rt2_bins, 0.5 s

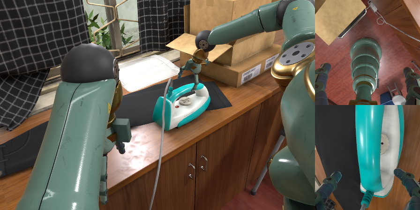R 270 -540 928, 36 -12 -92, -66 67 -35, 64, tips 0 -38 97, 0 37 97. L 358 -3 1059, 0 0 -100, 0 -100 0, 83, tips 0 50 96, 0 -49 97. Camera 233 253 1357, 15 -82 -55, -99 -14 -6

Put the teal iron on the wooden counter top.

0 139 124 99 128 128 128 59 128 128 128 128 128 128 128 128 128 128 128 128 0 128 128 128 128 128 128
